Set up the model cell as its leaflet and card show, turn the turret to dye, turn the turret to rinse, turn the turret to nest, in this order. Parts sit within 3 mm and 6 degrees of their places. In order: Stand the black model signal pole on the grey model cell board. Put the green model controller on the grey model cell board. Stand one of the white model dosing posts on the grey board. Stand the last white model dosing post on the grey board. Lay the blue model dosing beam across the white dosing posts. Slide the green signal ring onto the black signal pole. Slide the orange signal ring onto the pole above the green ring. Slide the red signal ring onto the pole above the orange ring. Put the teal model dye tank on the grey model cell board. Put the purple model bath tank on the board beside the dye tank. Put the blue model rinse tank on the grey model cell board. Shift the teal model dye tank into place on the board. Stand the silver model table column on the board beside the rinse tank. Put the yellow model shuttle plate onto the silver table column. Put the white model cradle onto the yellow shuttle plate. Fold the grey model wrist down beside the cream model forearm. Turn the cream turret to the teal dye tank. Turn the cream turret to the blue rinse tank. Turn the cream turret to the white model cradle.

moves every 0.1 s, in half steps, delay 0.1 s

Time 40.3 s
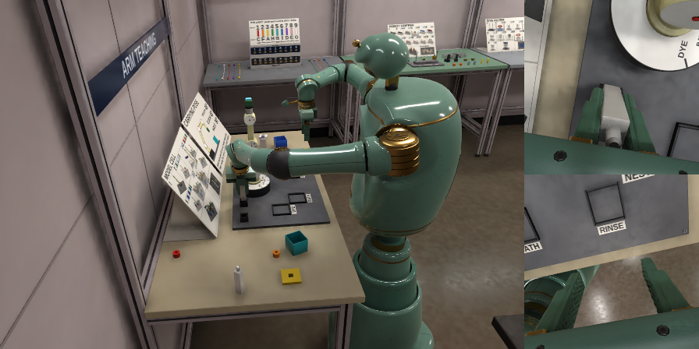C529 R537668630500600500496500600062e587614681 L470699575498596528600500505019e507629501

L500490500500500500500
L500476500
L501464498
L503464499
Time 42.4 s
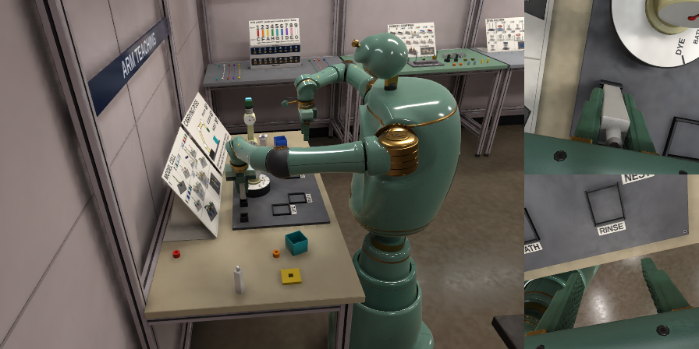C529 R536668630500600500496500600062e587614681 L470697574499597525600500505020e507627500

L502498501
hold
L502502501
L500506500
L501510498
L501510498
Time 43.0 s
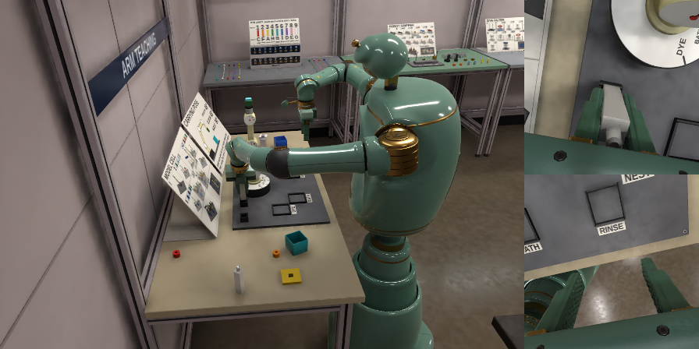C529 R536668630500600500496500600062e587614681 L470698574499597525600500505020e507628501

L500508500
L502508501
L502512501
L500498500
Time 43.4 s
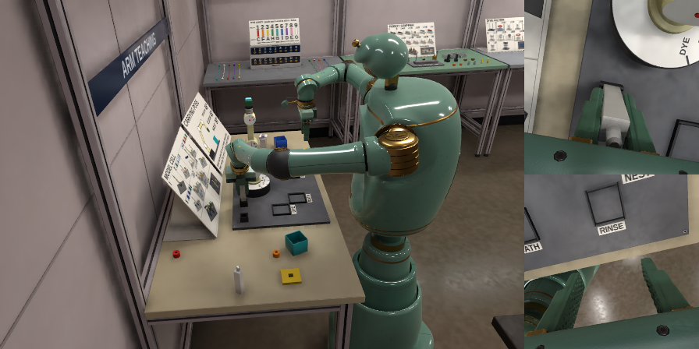C529 R537668630500600500496500600062e587614681 L470699574498597525600500505020e508629501

hold
L500500500
hold
hold
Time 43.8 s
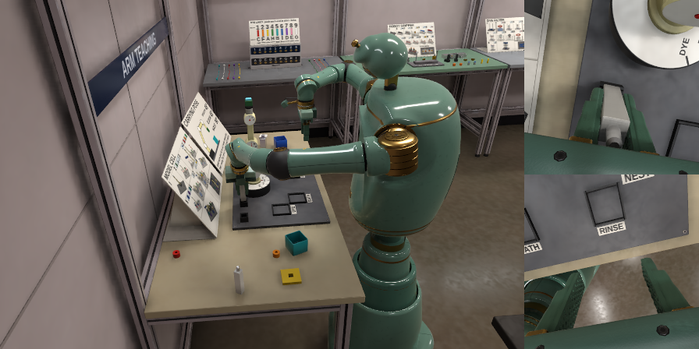C529 R536668630500600500496500600062e587614681 L470699574499597525600500505020e508629501

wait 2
L501502498
L501504498
hold
L501506498
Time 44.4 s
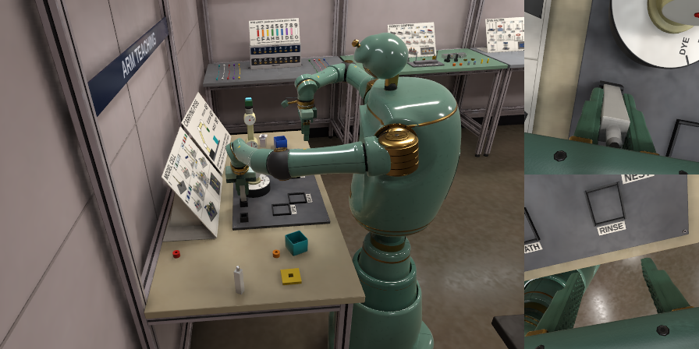C529 R536668630500600500496500600062e587614681 L470699574499597526600500505020e508629501

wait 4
L499506497
L500506500
hold
L502506501
hold
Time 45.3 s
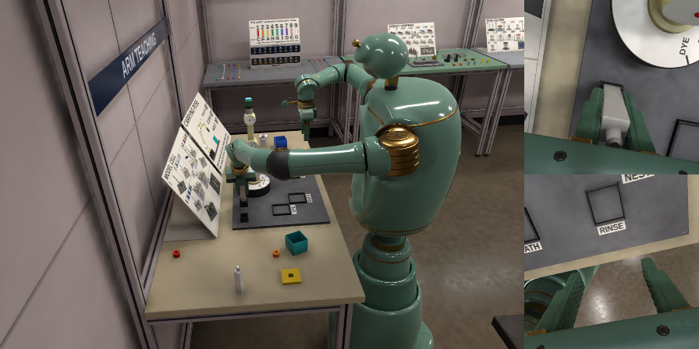C529 R537668630500600500496500600062e587614681 L470699574499597525600500505020e508629501

L504506499
hold
L503506497
L501506496
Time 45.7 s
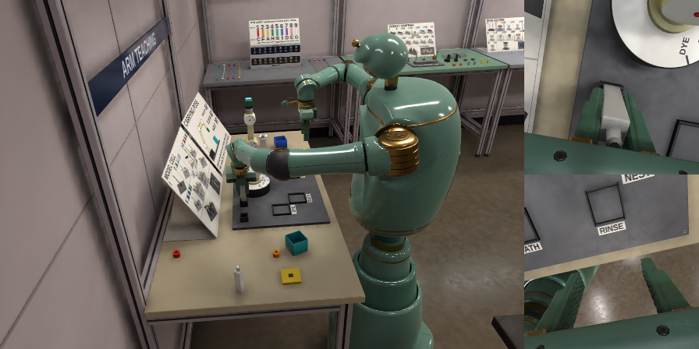C529 R536668630500600500496500600062e587614681 L470699574498597526600501505020e507629500

hold
L501506496
L499506497
L497506497
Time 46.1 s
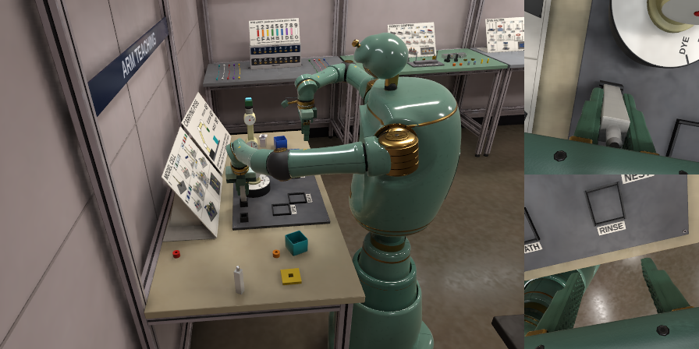C529 R536668630500600500496500600062e587614681 L470699574499597526600500505020e507629500

L496506499
L496508501
L495506503
hold
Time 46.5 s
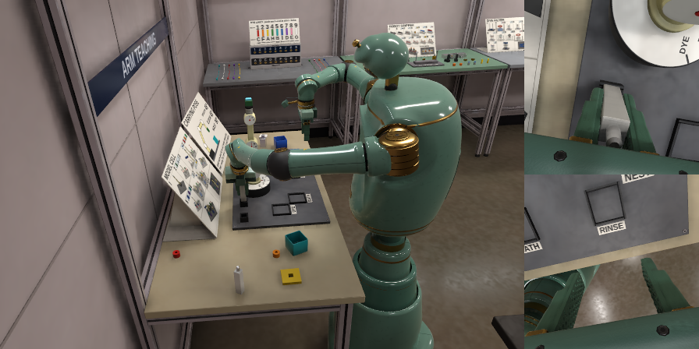C529 R537668630500600500496500600062e587614681 L470699574500597526600499504020e508629501

L496506505
L496506507
L498506506
hold
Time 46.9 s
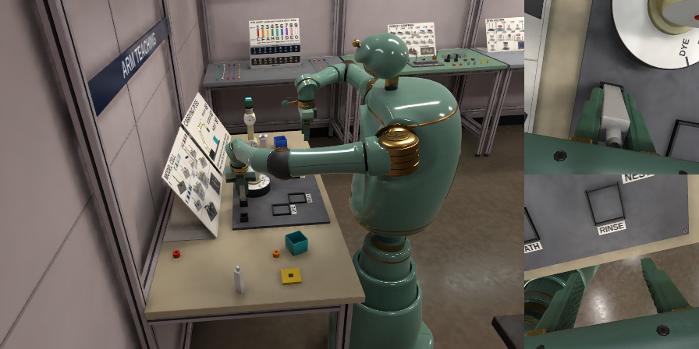C529 R537668630500600500496500600062e587614681 L470699574500597525600499505020e508629502

L502506501
L503506497
L505506497
L506506495
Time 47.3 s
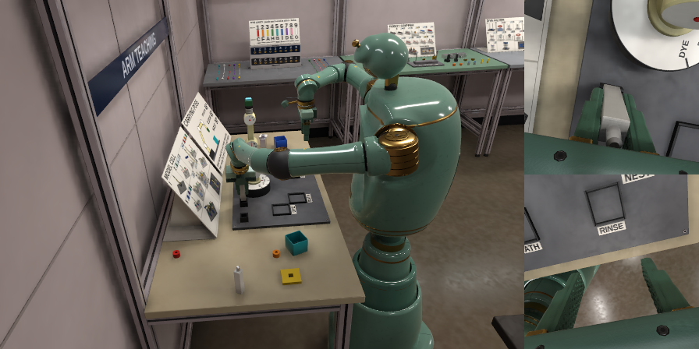C529 R536668630500600500496500600062e587614681 L470699575499597526600500505020e508629501

L508506496
L506506494
L506506494
L506506494
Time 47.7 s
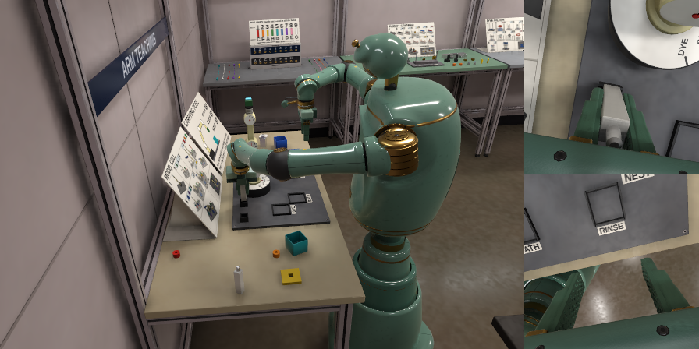C529 R536668630500600500496500600062e587614681 L470699574498597526600501505020e507629500

L506506495
hold
hold
L504506499
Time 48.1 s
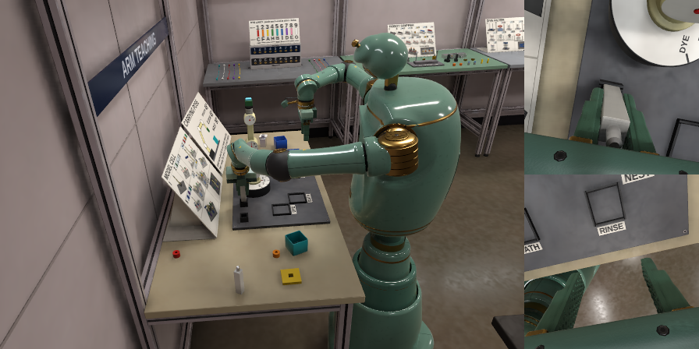C529 R536668630500600500496500600062e587614681 L470699574498597526600501505020e507629499

hold
L503508499
hold
L504506499
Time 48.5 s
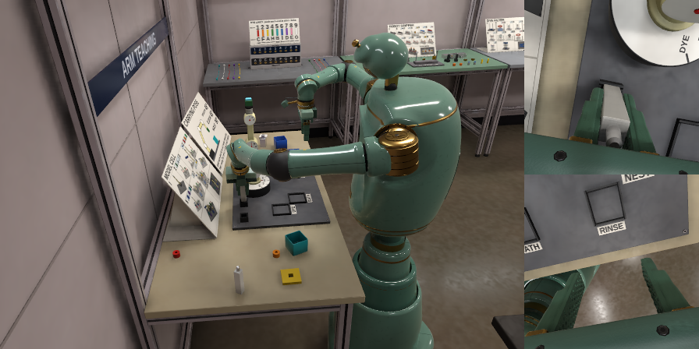C529 R536668630500600500496500600062e587614681 L470699574498597526600500505020e507629499

L503506497
L501506498
L499506497
hold
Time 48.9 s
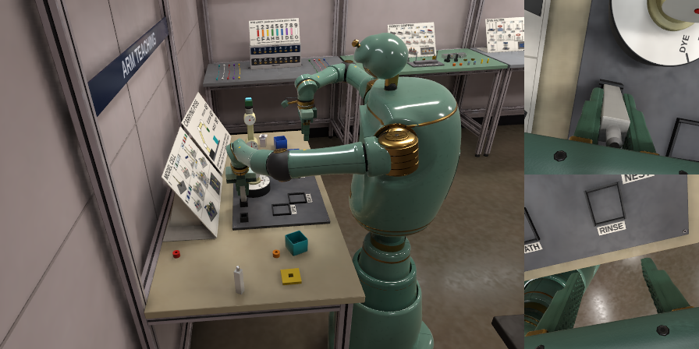C529 R537668630500600500496500600062e587614681 L470699573499597526600500504020e507629499

L496508499
L496506499
L494506500
L493506502
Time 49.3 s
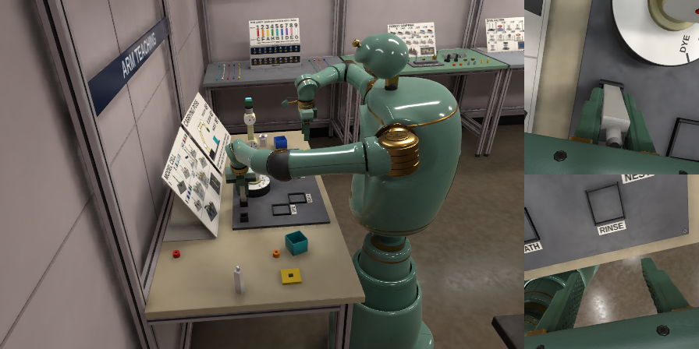C529 R537668630500600500496500600062e587614681 L470699573499597526600499504020e508629500

L491506503
hold
L490506505
L492506506
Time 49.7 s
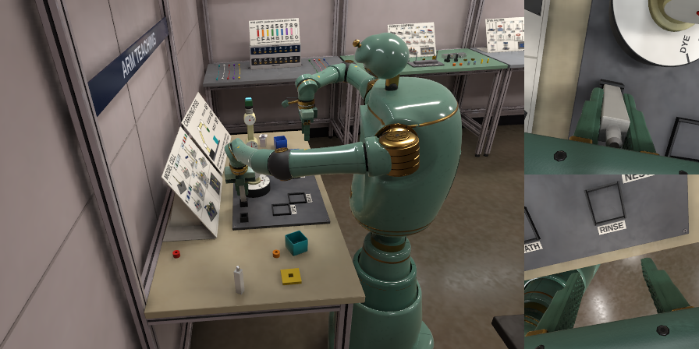C529 R537668630500600500496500600062e587614681 L470699573501597525600498505020e508630502

L495506503
L499506497
L501506496
L503506497
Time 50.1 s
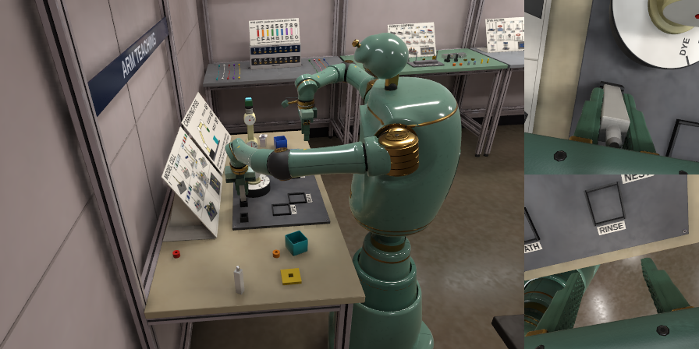C529 R537668630500600500496500600062e587614681 L470699574499597525600499505020e508630501

hold
L503504497498498499500
L503506499
L500506500
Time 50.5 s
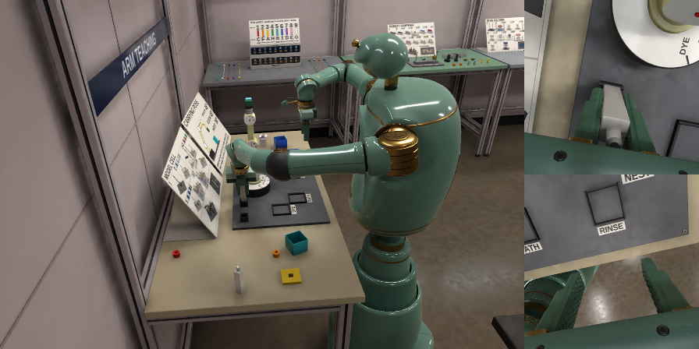C529 R536668630500600500496500600062e587614681 L470699574498597525600500505020e507629500

L501506503
L501506504
L503506505
L505506506
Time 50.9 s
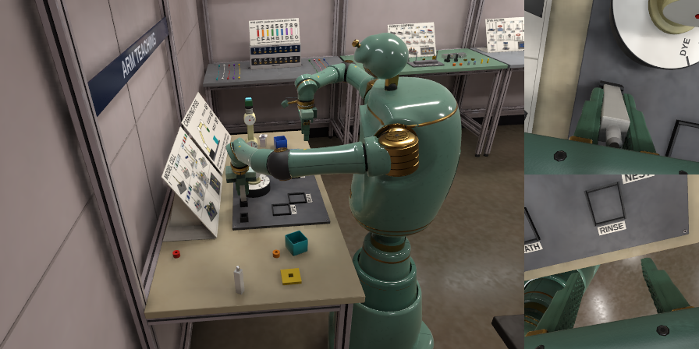C529 R536668630500600500496500600062e587614681 L470699574498597525600500506020e508629501

L506506506
L506506506
L508506502
L510506503
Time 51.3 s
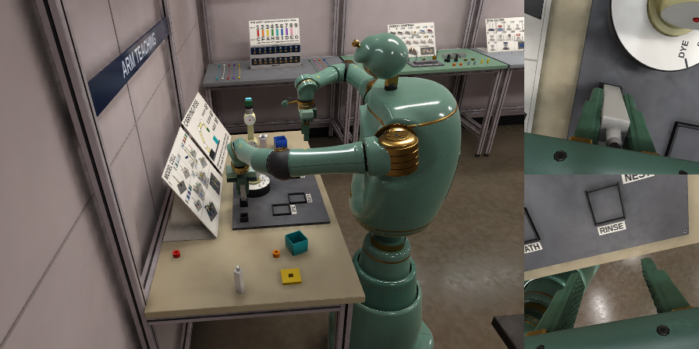C529 R536668630500600500496500600062e587614681 L470699575498597525600501506020e508629501

L510506501
L512506502
L514506502
L516506501
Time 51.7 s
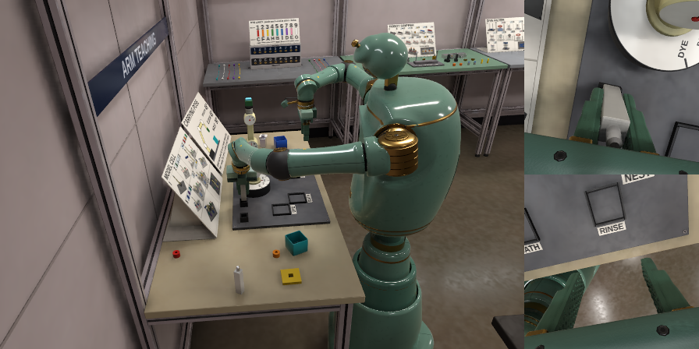C529 R536668630500600500496500600062e587614681 L470699575497597525600502506020e507629501

L517506499
L513506498
L507506498499502497500
L504504499
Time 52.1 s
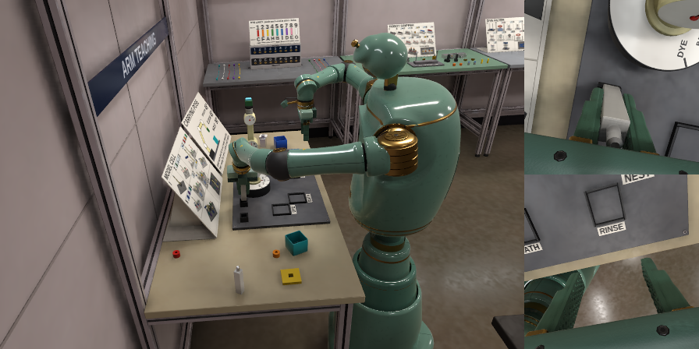C529 R536668630500600500496500600062e587614681 L470699575496597525600502506020e507629500

L500502500
L500500500
L497502501
L502504501
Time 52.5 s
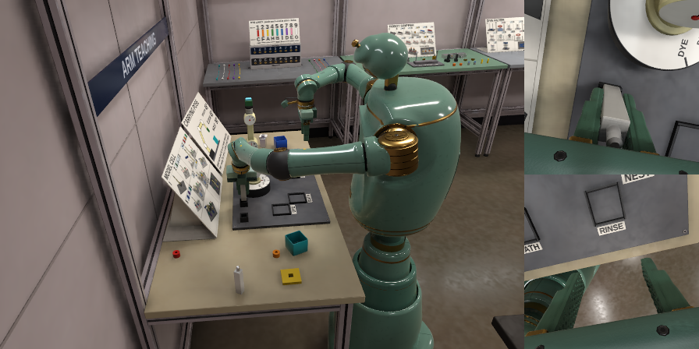C529 R536668630500600500496500600062e588614681 L470699575497597525600501505020e508629501

L504504499
L504506499500500500500
hold
L503508499
hold
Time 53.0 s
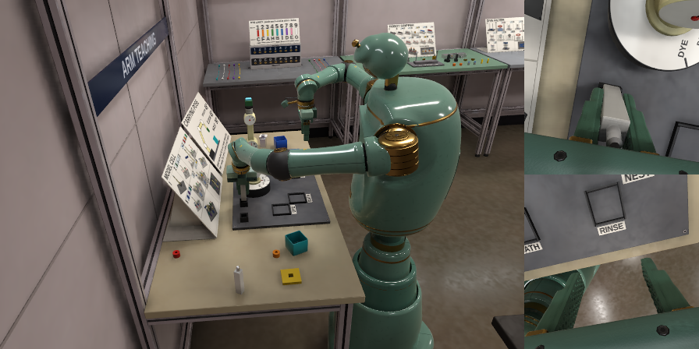C529 R536668630500600500496500600062e587614681 L470699575497597525600502505020e508629501

L501506498
hold
L503506499
L505506497
L504506495
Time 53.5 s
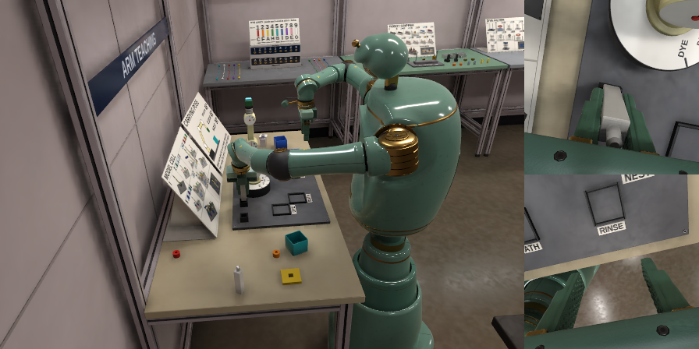C529 R536668630500600500496500600062e587614681 L470699575497597525600502505020e508629500

L504506493
hold
L506506495
L504506495
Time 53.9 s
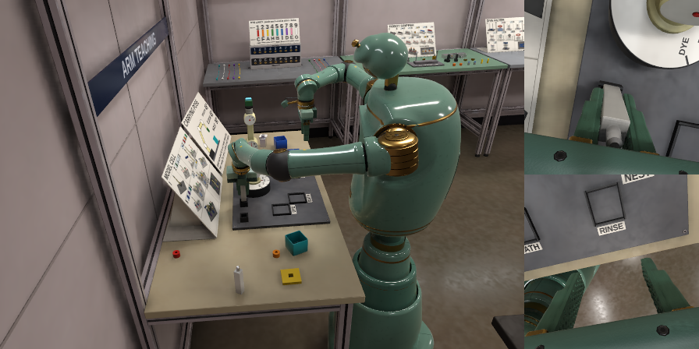C529 R536668630500600500496500600062e587614681 L470699574497597525600502505020e507629499

L503506499
hold
hold
L502506501
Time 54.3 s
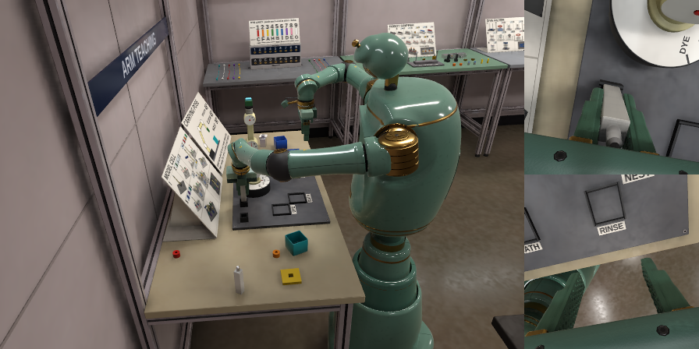C529 R536668630500600500496500600062e587614681 L470699574497597525600502505020e507629499

hold
L503506499
L503506497
hold
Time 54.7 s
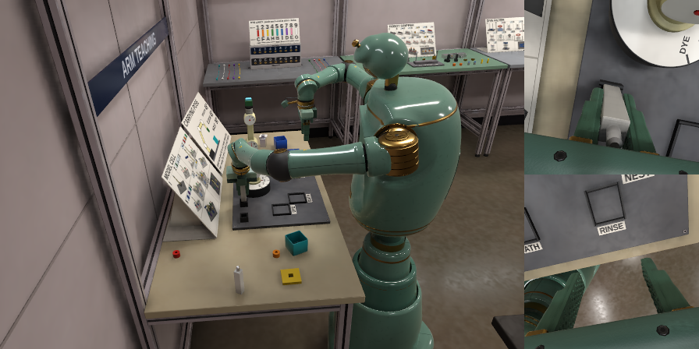C529 R536668630500600500496500600062e587614681 L470699574497597525600502505020e507629499

L501506498
L499506496
hold
L497506495
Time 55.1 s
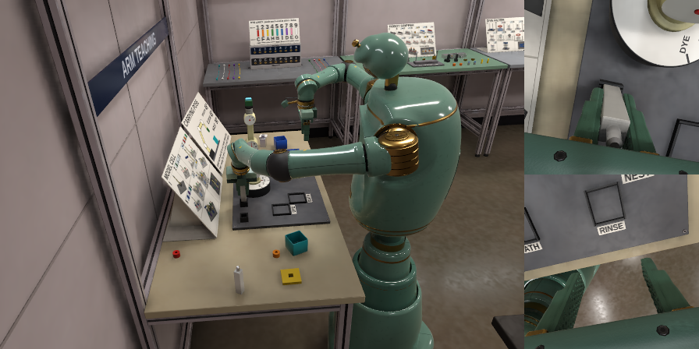C529 R536668630500600500496500600062e587614681 L470699573498597526600501505020e507629499

L497506497
hold
L499500502
L499500502
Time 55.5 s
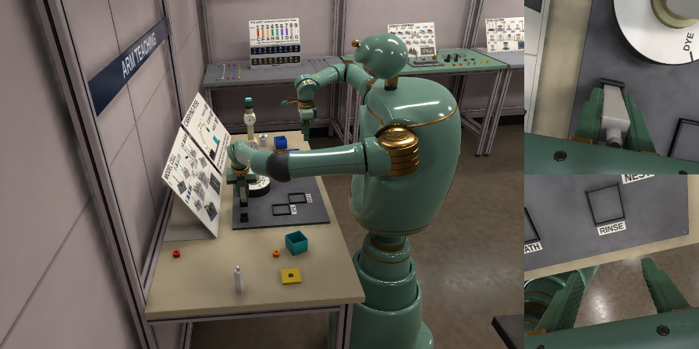C529 R536668630500600500496500600062e587614681 L470700573498597525600501505020e508630500

L499502502502500501500
L500504500501500498500
L502506501
L502506501
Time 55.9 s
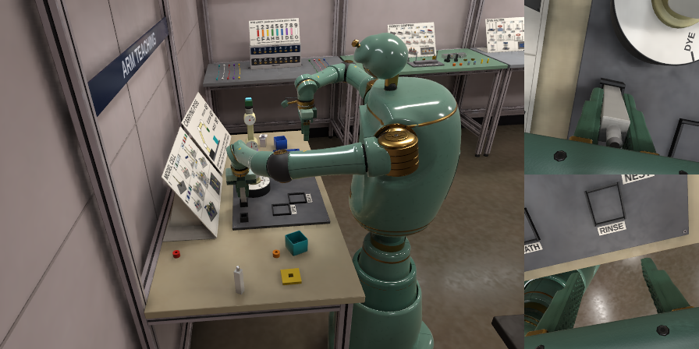C529 R536668630500600500496500600062e587614681 L470701573499597524600500505020e508630500

L502506501500500500500
L500506500499500497500
hold
L501506498500498500500
